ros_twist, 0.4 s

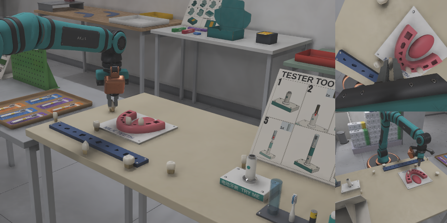R 737 344 894, 0 0 -100, 94 -34 0, 12. Camera 93 -993 1404, 52 78 -34, 84 -54 2

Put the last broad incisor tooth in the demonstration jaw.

twist: {linear: {x: 0.024, y: -0.089, z: -0.019}, angular: {x: 0.00, y: -0.01, z: 0.59}}
gripper: {position: 0.009}
